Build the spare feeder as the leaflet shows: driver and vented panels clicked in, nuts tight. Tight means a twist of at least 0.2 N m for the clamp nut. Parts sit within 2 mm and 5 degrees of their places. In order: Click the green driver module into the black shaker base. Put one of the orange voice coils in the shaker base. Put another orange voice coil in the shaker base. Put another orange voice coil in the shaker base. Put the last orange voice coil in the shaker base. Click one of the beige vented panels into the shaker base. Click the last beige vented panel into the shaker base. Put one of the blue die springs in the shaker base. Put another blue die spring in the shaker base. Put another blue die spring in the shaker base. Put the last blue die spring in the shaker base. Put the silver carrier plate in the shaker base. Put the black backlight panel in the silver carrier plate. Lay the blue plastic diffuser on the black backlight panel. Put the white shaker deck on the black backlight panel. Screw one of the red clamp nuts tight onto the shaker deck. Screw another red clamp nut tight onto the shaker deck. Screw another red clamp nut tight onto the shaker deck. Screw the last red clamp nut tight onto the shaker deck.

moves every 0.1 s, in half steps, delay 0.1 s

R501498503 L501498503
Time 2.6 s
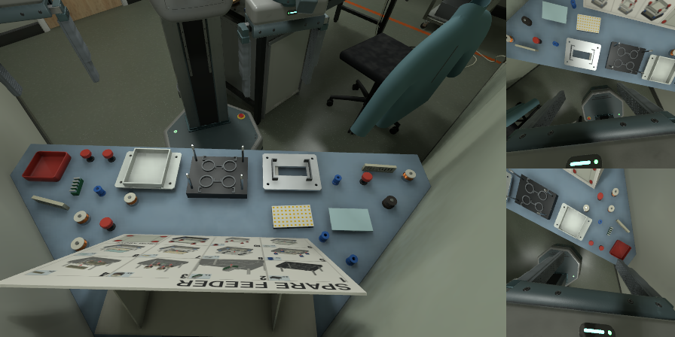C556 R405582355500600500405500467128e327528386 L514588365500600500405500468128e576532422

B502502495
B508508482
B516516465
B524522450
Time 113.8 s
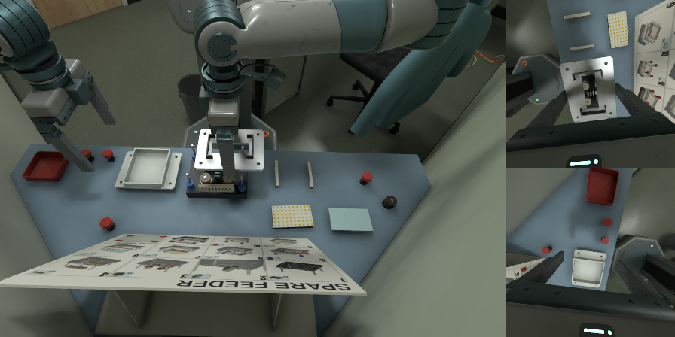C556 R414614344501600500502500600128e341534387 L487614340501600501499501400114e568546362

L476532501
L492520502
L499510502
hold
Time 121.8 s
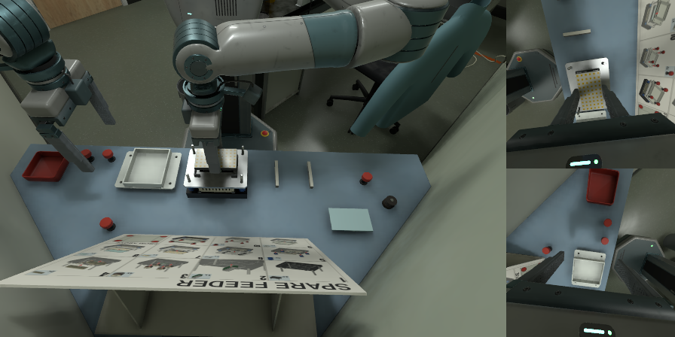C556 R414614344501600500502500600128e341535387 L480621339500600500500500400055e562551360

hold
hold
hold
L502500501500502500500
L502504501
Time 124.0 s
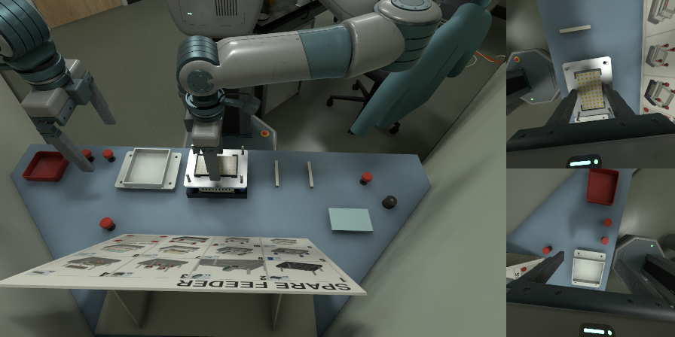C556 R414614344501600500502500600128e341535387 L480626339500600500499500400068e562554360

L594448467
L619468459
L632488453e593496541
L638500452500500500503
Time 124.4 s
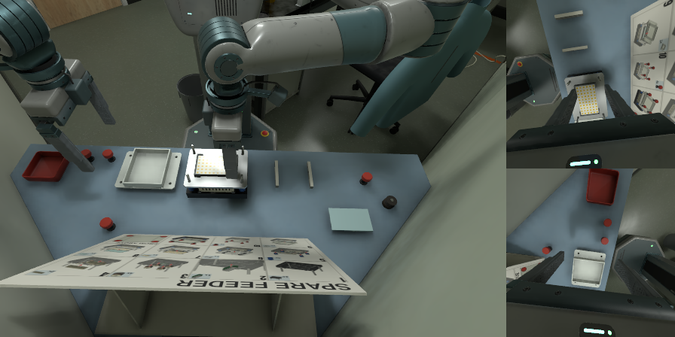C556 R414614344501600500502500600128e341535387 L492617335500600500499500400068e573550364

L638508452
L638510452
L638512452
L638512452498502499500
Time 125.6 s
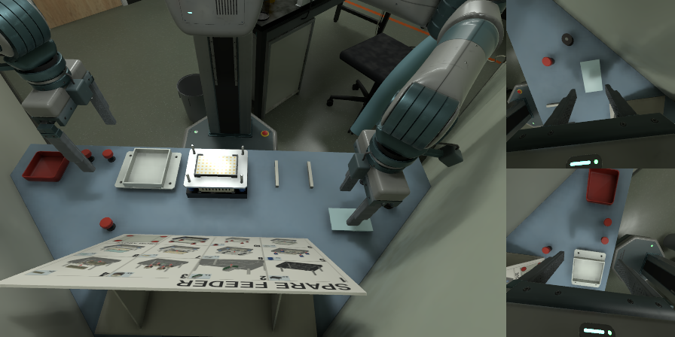C556 R414614344501600500502500600128e341535387 L556626312499600500498500400071e603555383

L512524496
hold
hold
hold
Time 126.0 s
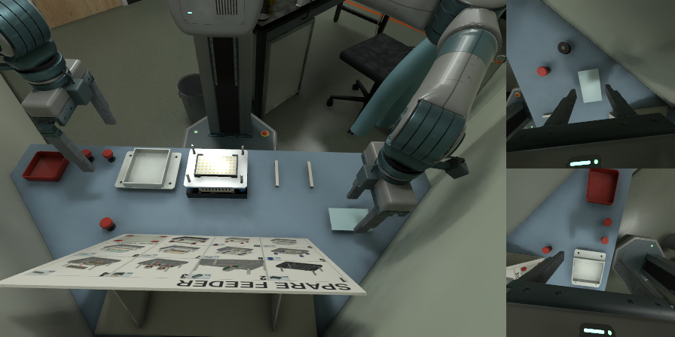C556 R414614344501600500502500600128e341535387 L560631310500600500498500400071e604558384

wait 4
L496498502
hold
hold
hold
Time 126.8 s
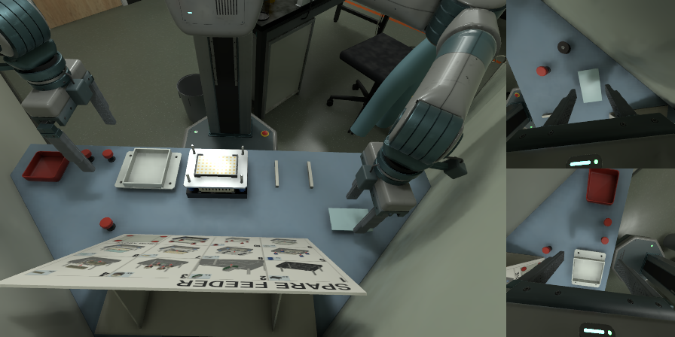C556 R414614344500600500502500600128e341535387 L560631310500600499498499400071e604558384

hold
L501506503
L499514502
L499528502
L499538502
L499538502
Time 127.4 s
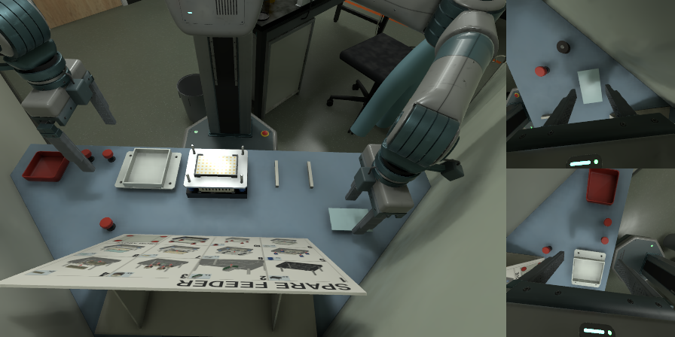C556 R414614344500600500502500600128e341535387 L559633310500600500498500400071e604559383

L501532503
L501520503
L499512502500500500500
hold
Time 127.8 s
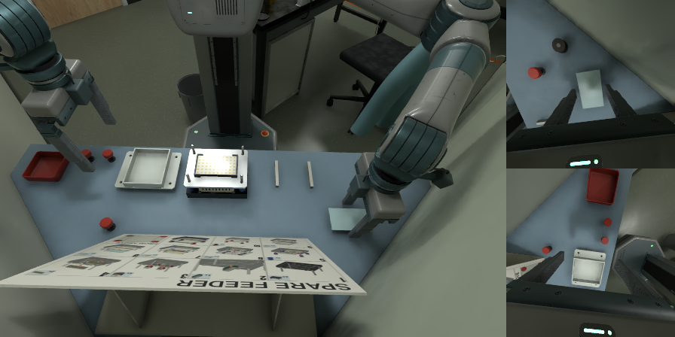C556 R414614344500600500502500600128e341535387 L560639310500600500498500400071e604562383

hold
hold
L499498502500500500460
L501498503500500500460
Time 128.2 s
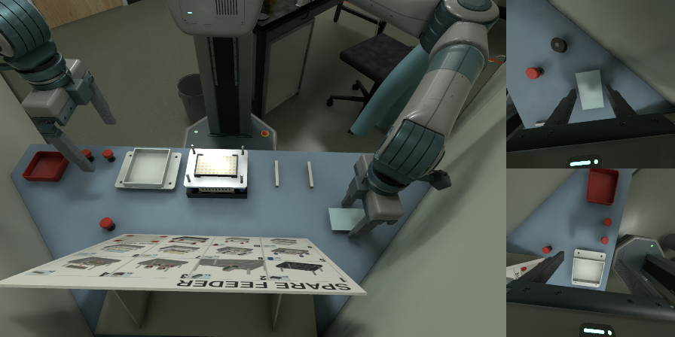C556 R414614344500600500502500600128e341535387 L559640310500600500498500400071e603562383

L501498503500500500460
L501498503500500500490
L499494502500500500490
L499482502500500500490
L493466503
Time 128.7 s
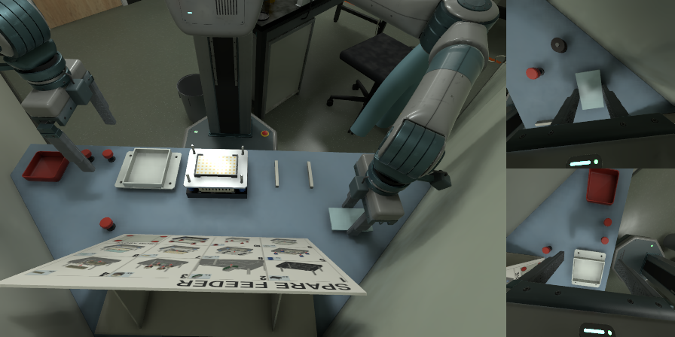C556 R414614344500600500502500600128e341535387 L560640310500600500498500400055e603562383

L476444511
L453428519
L422426530
L397434539e469466474
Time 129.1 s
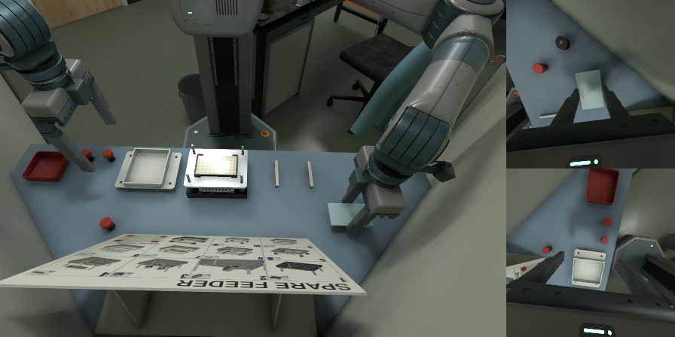C556 R414614344500600500502500600128e341535387 L557633311500600500498500400055e603559383

L377446548
L369458552
L365466554
L366468553
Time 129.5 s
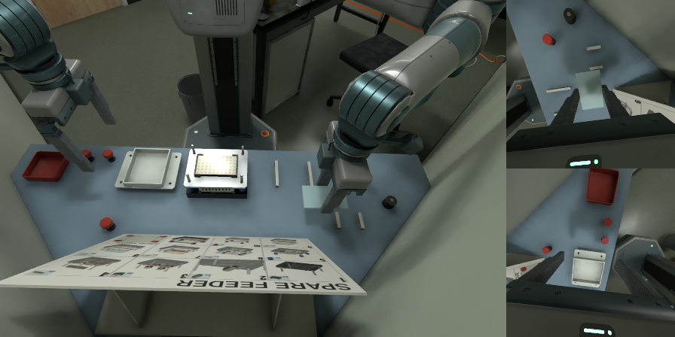C556 R414614344500600500502500600128e341535387 L538624318500600499498500400055e598554379

L365470552
L364470553500498500500e423480453
L364472553e414478452
L364472553e408478453
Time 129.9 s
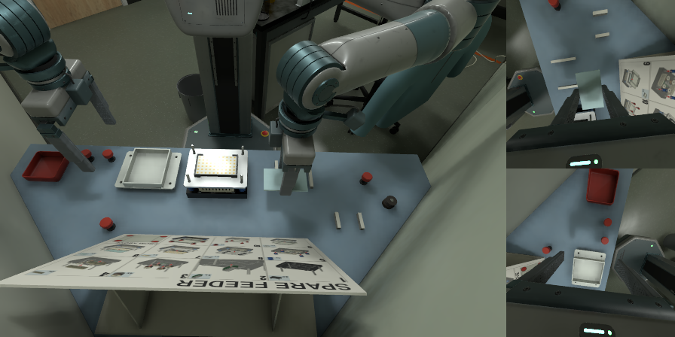C556 R414614344500600500502500600128e341535387 L516619326500600500498500400055e588551372

L364478553e405482456
L365488554
L379508549
L396526541
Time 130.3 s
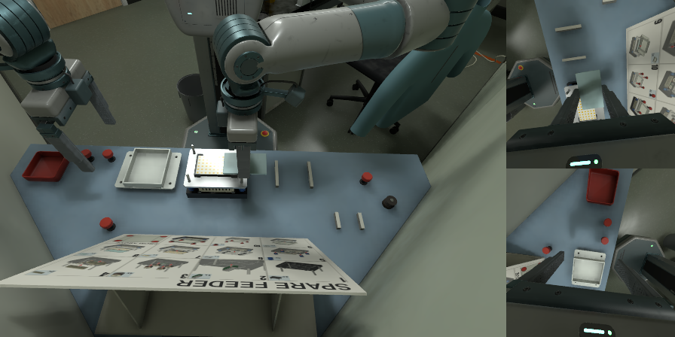C556 R414614344501600500502500600128e341535387 L494616334501600500499500400055e573548364

L430540530
L459542518
L484532509
L495518504
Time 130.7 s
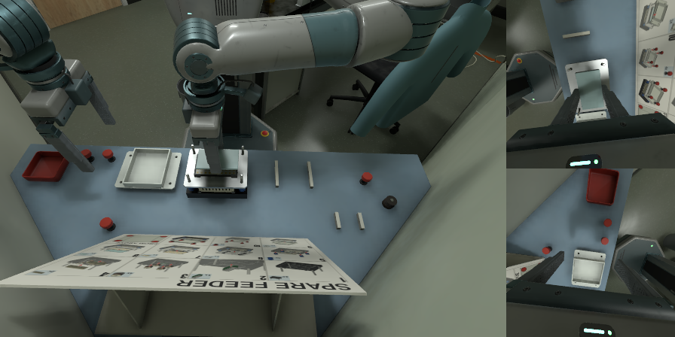C556 R414614344501600500502500600128e341535387 L480621339501600500499500400055e562550360

L501508503
hold
hold
hold
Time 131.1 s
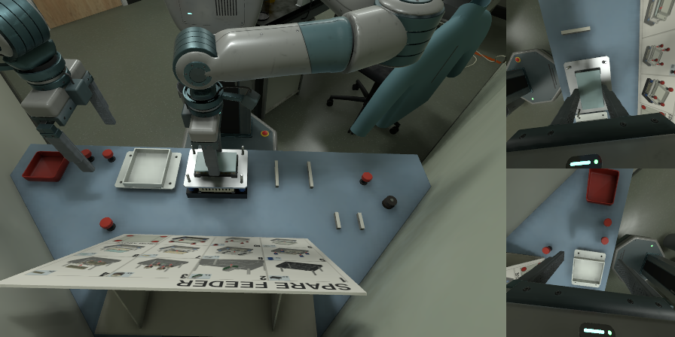C556 R414614344501600500502500600128e341535387 L479624339500600500499500400055e562552360

hold
hold
L503498502
hold
L503498502
L503498502
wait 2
L501500503
L501504503
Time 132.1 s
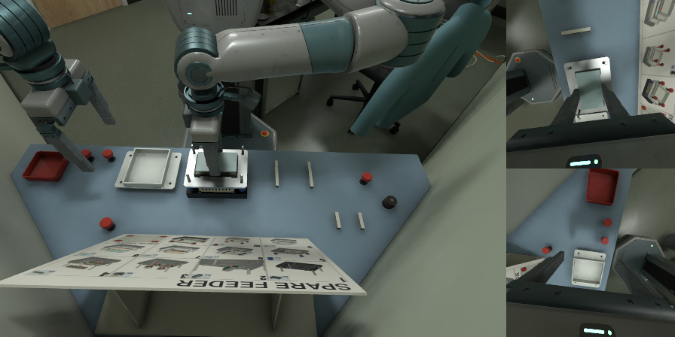C556 R414614344501600500502500600128e341535387 L480624339500600500499500400055e562552360

L499512502
L501518503
L501516503
hold
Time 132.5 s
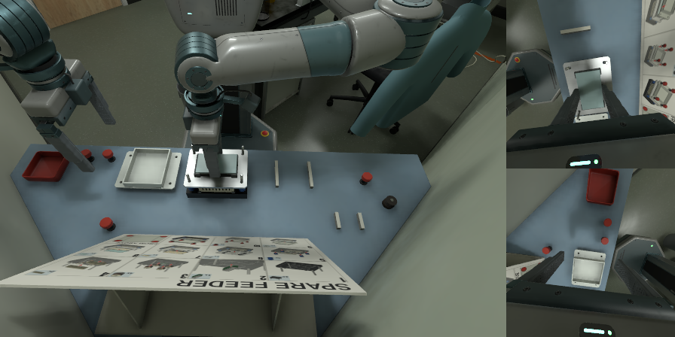C556 R414614344501600500502500600128e341535387 L479626339500600500499500400055e562553360

hold
hold
L502502501500500500513
hold
hold
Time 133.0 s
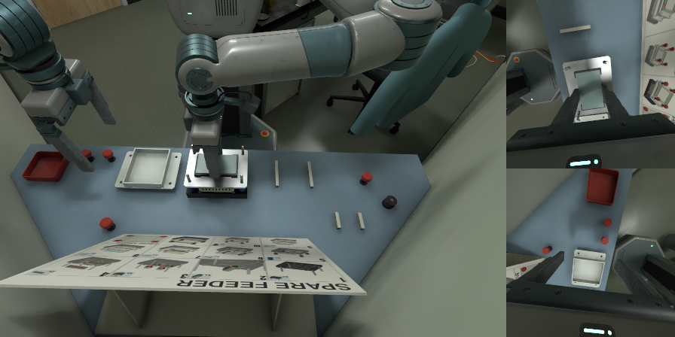C556 R414614344501600500502500600128e341535387 L479626339500600500499500400056e562554360

hold
hold
hold
L503490502
L503478502
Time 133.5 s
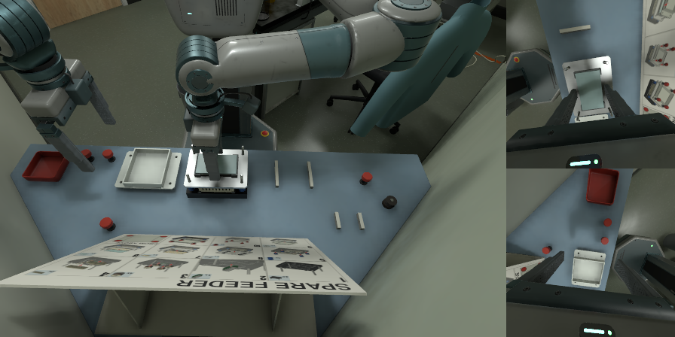C556 R414614344501600500502500600128e341535387 L479627339500600500499500400068e562554360

L515460503500496500500
L537442503500490500500
R508500503 L569440501500480500500
R522506503 L604450499500466500500
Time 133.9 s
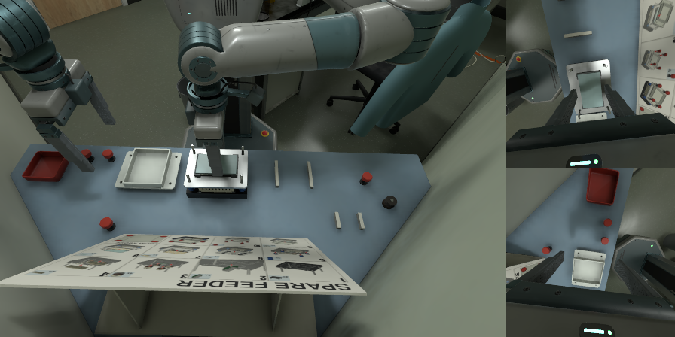C556 R414614344501600500502500600128e341535387 L483620339500600500502500400068e564551361

R547516502 L627470501500452500500
R575526499 L640488499500440500500e613492554
R592538499 L644500500500434500471e618500562
R598550498 L644506500500430500500e608502565
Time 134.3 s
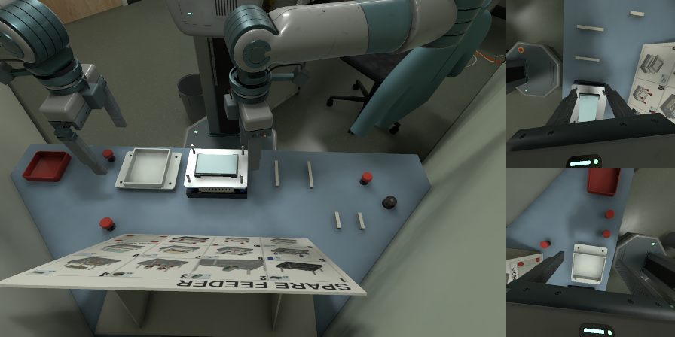C556 R421617344500600500502500600128e345536384 L502616339500600499528499404066e580548368

R582556499 L644510500500430500500
R555554501500500500500 L643510502500430500500
R529540503 L643510502501430498500
R512524503 L641510501501428498500
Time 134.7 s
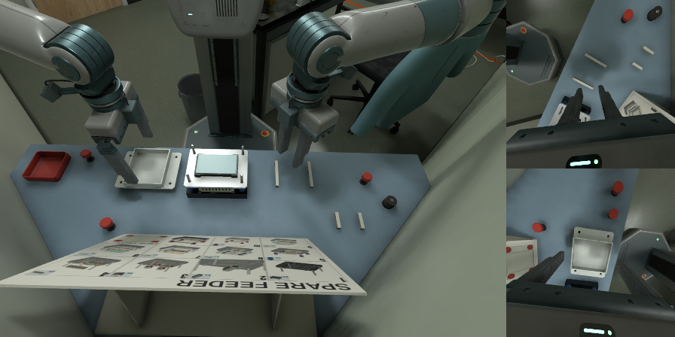C556 R434626343500600500502500600128e356540375 L526617339500600499563500423039e598549379

R503512502 L641512501501428498500
L643512499500430500500e575510579
L643514502500432500500e569508580
L641516501500436500500
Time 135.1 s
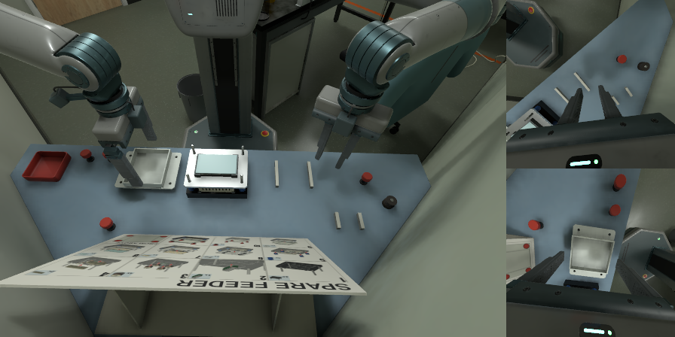C556 R435629343500600500502500600128e358542374 L549620339500600500589500454039e612551392

L634524501501444498500
L620534501501458498500
L593542502499472497500
L559542501
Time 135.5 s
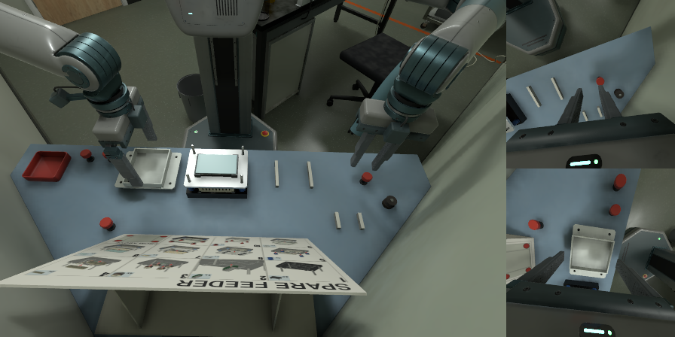C556 R435629343500600500502500600128e358542374 L570624338499600501598501482039e622553405

L529534503
L512522501
hold
hold
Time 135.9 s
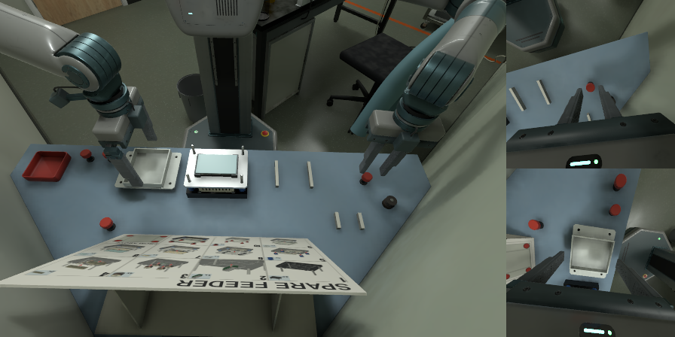C556 R435629343500600500502500600128e358542374 L576630338500600500599500486039e624556409

hold
L498498503
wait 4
R498500503 L496496502
R496500502 L494496501
hold
hold
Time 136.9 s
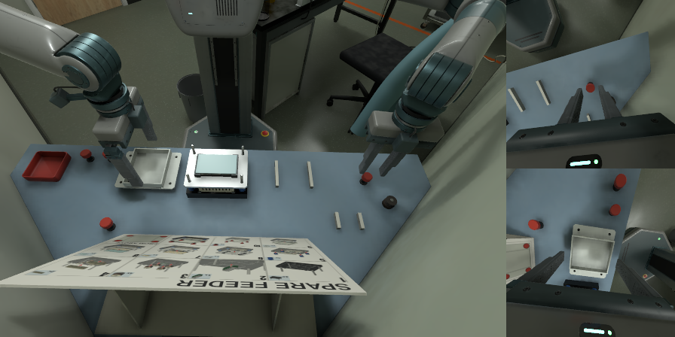C556 R435629343500600500502500600128e357542374 L576630338500600500599500486039e624556409

hold
R498498503
hold
R498500503
R498508503
R498522503
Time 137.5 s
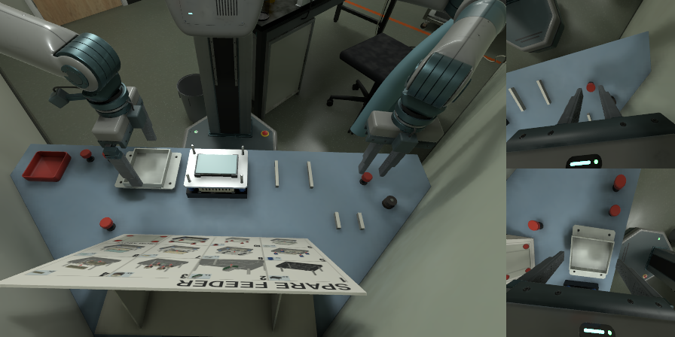C556 R435629343500600500502500600128e357542374 L576630338500600500599500486039e624556408

R498540503
R499552502
R499552502e508528491
R499542502
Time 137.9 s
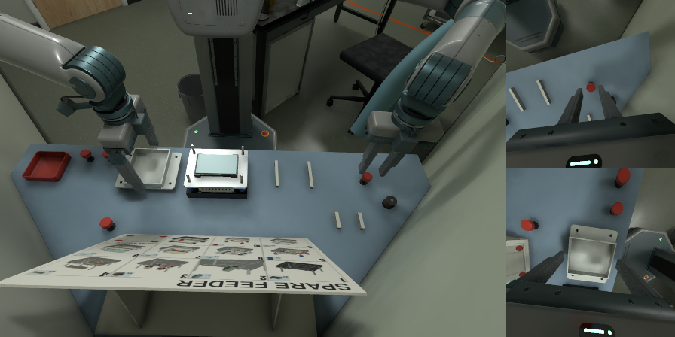C556 R435635344500600500502500600128e357545373 L576630338500600500599500486039e624556408

R499528502
R498516503
hold
R497502501
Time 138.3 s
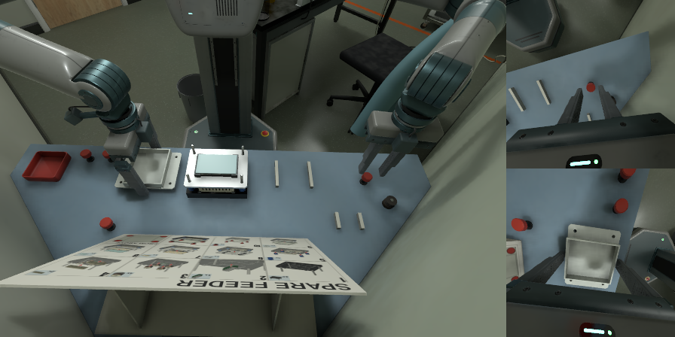C556 R435640344500600500502500600128e358548372 L576630338500600500599500486039e624556408

hold
R497498501500500500460
R499498502500500500460
R499498502500500500460
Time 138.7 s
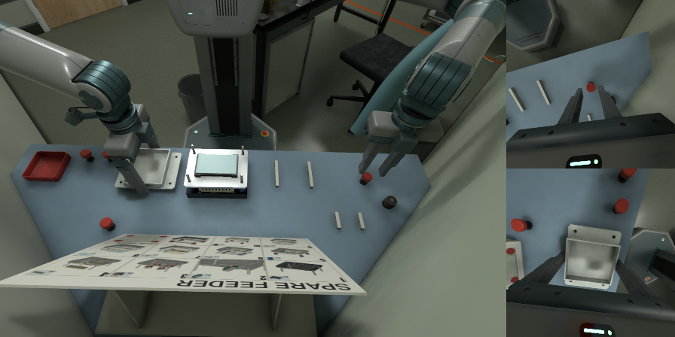C556 R434640343500600500502500600113e358548372 L576630338500600500599500486039e624556408

R499498502500500500490
R499496502500500500490
R499484502500500500490
R499468502
R499438502
R501412503
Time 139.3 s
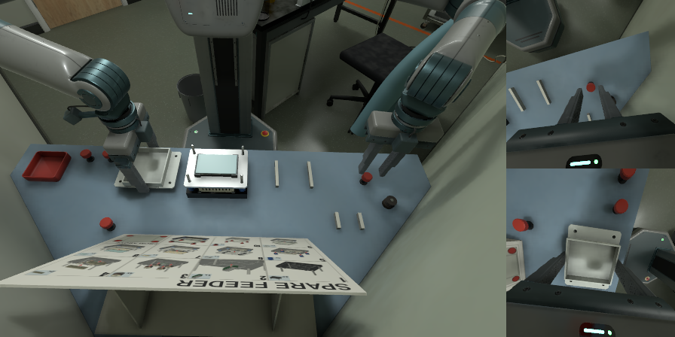C556 R435639343500600500502500600113e358547373 L576630338500600500599500486039e624556408

R516388501e511438505
R534380499e528432497
R565388496e557434483
R594406493e582444471
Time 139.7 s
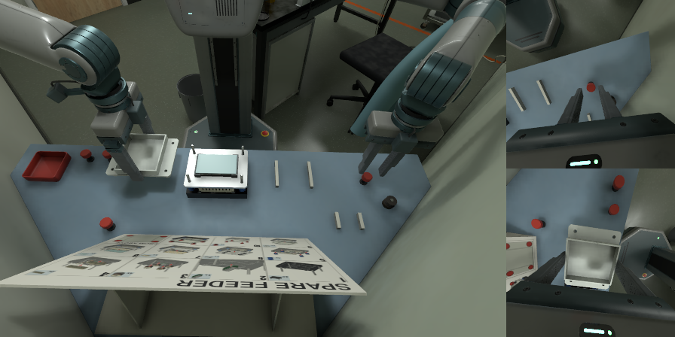C556 R437623343500600500502500600113e359538374 L576630338500600500599500486039e624557408

R616430491500498500500
R629450490
R636468490
R638482488
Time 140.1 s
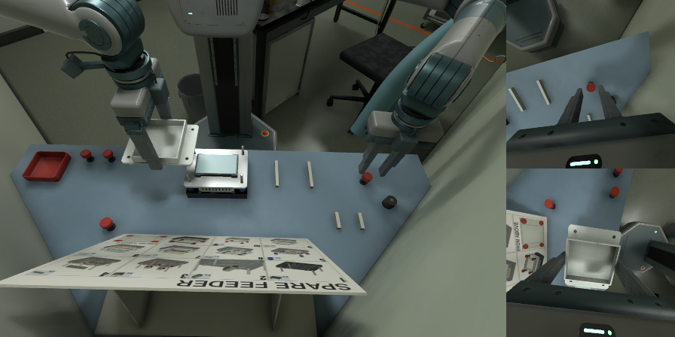C556 R454610342500600501502499600113e374530368 L576630338500600500599500486039e624556408

R626506491
R607526492
R571540494e573522481
R539540499e542524487
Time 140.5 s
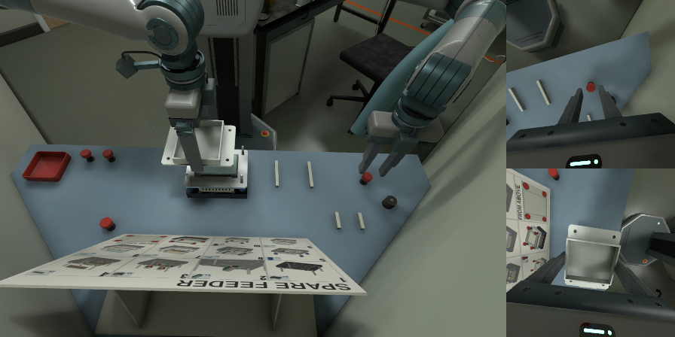C556 R475610340499600501501499600113e394531363 L576630338500600500599500486039e624556408

R514528500e519516493
R503516502
hold
hold
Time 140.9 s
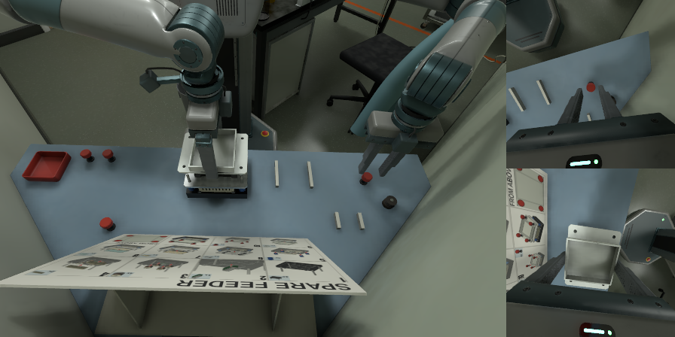C556 R480616339500600500501500600113e399533361 L576630338500600500599500486039e624556408

hold
hold
R499500502
R499504502
R501512503
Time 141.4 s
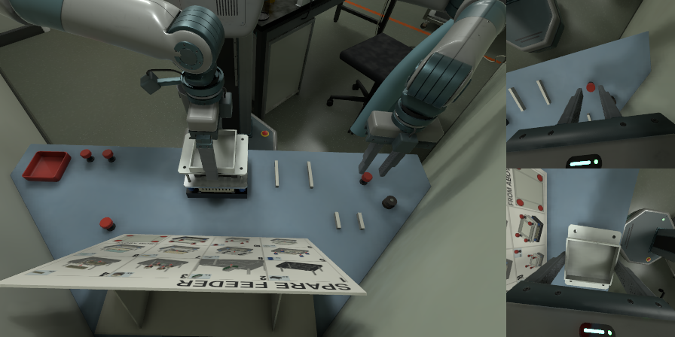C556 R480616339500600500501500600113e399533361 L576630338500600500599500486039e624556408

R499520502
R499534502
R499544502
R499542502
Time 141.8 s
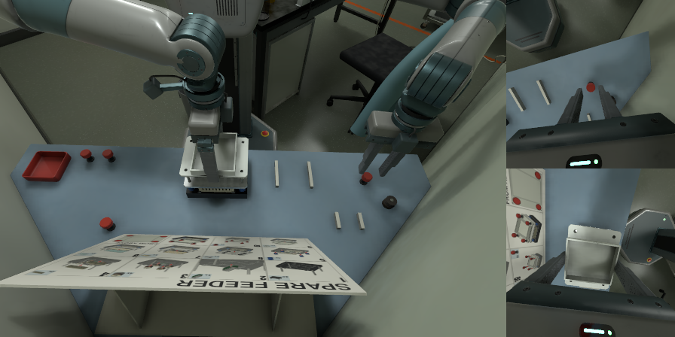C556 R480620339500600500501500600113e399535361 L576630338500600500599500486039e624556408

R499534502
R499522502
hold
hold
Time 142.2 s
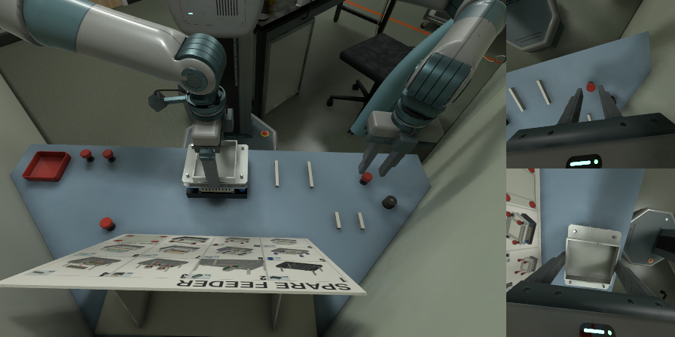C556 R480626339500600500501500600113e400539360 L576630338500600500599500486039e624556408

hold
R498502503500500500515 L499506502
L499514502
L499524502
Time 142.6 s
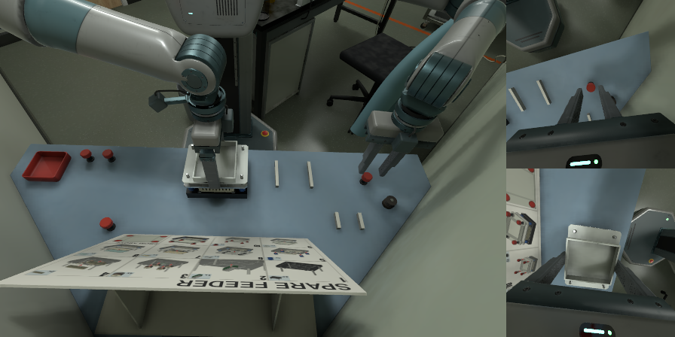C556 R480626339500600500501500600118e400539360 L576630338500600500599500486039e624556408

R499496502 L499532502
R499484502 L498530503
R496468499500498500500 L498526503
R484444494500494500500 L499516502
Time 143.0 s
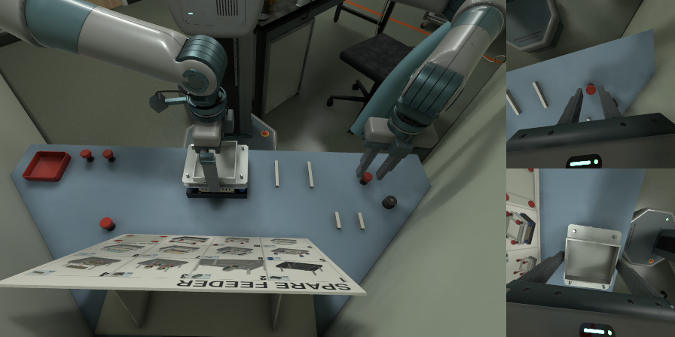C556 R480626339500600500501500600128e400539360 L576635338500600500599500486039e624558408

R468426486500488500500 L499510502
R436428469500472500500
R408446453500456500500 L498500503500500500461
R386474441500444500500
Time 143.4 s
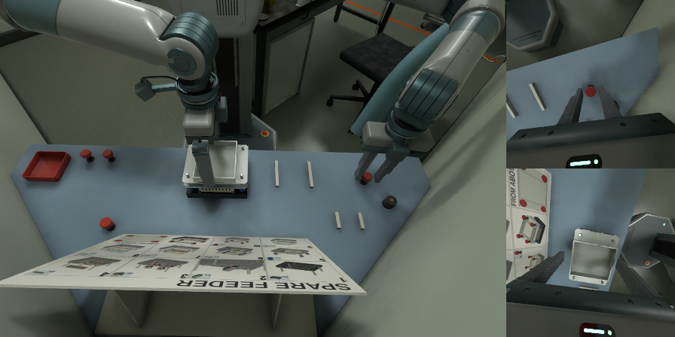C556 R476616337500600500494500600128e395535361 L576638338500600500599500486039e624559408

R376496437500438500460e417520517
R375512436500436500460e417524519
R375520436500434500460 L499498502
R373524435500432500460
